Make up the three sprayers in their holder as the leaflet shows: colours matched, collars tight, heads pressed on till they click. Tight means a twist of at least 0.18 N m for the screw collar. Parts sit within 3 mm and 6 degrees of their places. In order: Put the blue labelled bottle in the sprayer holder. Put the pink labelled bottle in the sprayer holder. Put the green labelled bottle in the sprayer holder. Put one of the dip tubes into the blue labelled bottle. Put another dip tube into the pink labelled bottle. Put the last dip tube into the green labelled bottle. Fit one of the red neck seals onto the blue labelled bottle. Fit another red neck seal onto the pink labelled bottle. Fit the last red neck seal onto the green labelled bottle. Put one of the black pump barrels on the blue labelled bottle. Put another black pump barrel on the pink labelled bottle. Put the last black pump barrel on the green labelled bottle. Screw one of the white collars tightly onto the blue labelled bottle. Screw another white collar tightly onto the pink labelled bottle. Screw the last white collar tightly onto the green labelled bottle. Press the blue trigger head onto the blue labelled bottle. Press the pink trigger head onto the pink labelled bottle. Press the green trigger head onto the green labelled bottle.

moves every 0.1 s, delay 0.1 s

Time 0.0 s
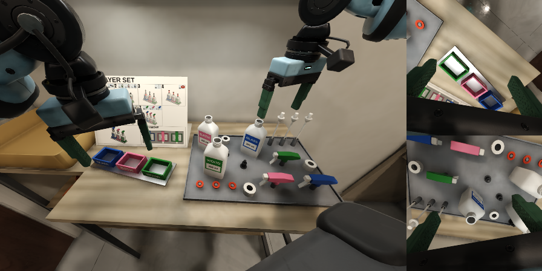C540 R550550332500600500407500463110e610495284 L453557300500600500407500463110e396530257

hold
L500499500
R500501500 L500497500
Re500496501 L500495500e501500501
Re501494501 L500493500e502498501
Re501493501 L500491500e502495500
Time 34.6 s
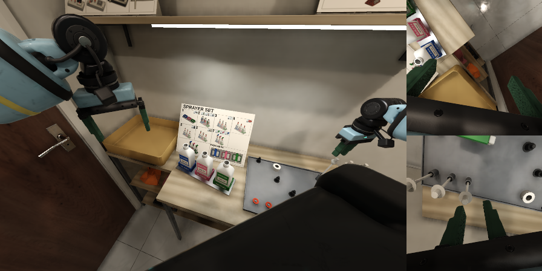C540 R646611349499600500401499484028e638545273 L443563325500600500407500463110e395536271

R505500500
R500500500
hold
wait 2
R500508500
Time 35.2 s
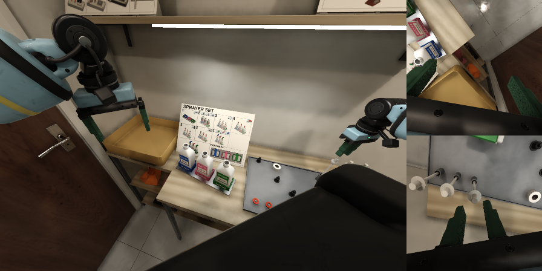C540 R647611349500600500401500484028e638545273 L443563325500600500407500463110e395536271

R500516500
R500520501
R500521501
R500518501
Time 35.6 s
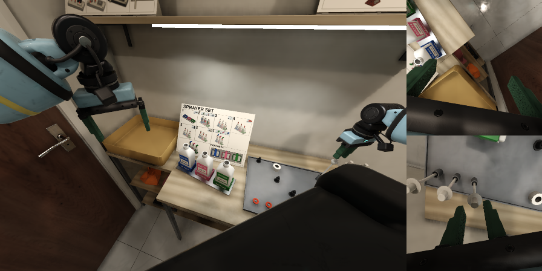C540 R647617349500600500401500484028e638546275 L443563325500600500407500463110e396536271

R500512501500500500472
hold
R499501500
hold
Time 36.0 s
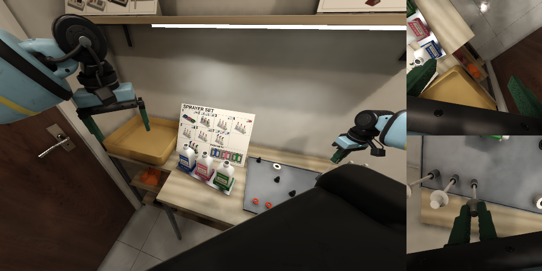C540 R647623350500600499401500484011e637547276 L443563325500600500407500463110e396536271

R500498500
R500490500
R500481500
R501472500
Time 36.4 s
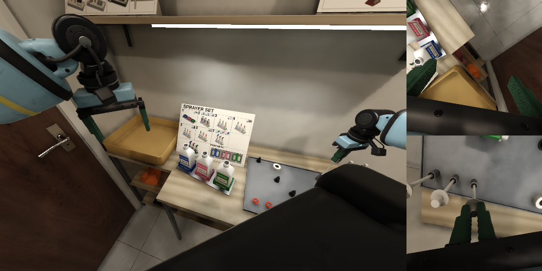C540 R647621350500600500401500484011e637546276 L443563325500600500407500463110e395536271

R500466501e502501495
R488464503
R472464505
R457472504
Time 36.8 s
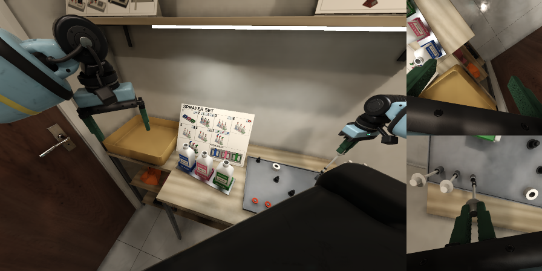C540 R643605352500600500401500484011e637547275 L443564326500600500407500463110e395537272

R446476505
R441482507
R440486508
R440488508
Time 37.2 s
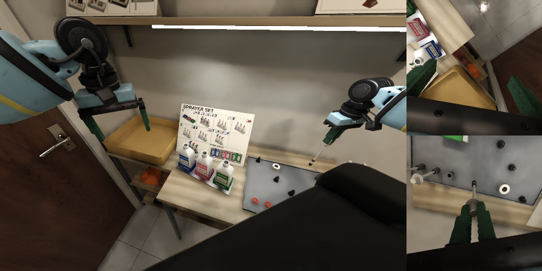C540 R623596354500600500401500484011e637547278 L443564326500600500407500463110e395536272

R441488508
R441488508
R442488507
R440489507
